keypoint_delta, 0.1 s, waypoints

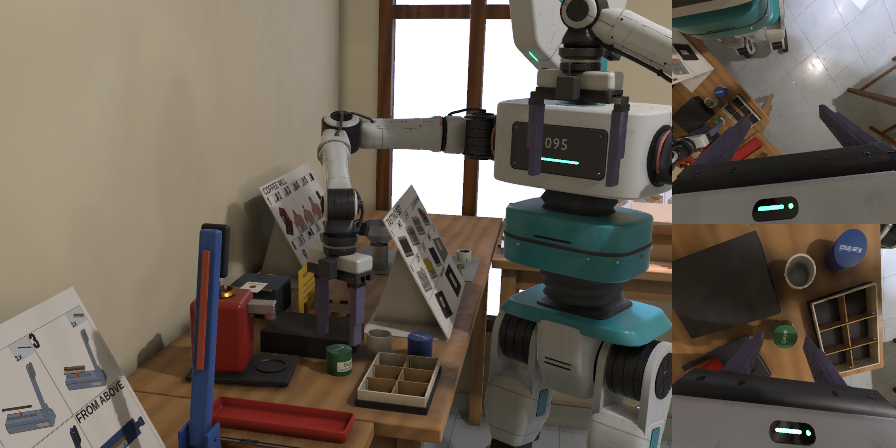R 9 578 1490, 0 100 0, 75 0 -66, 74. L 389 225 1307, 0 100 0, 71 0 -70, 128. Base. Camera 1457, 0 23 97, 100 -1 0

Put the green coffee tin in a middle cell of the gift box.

R501523498499501500499500500 L500501500 B499500500
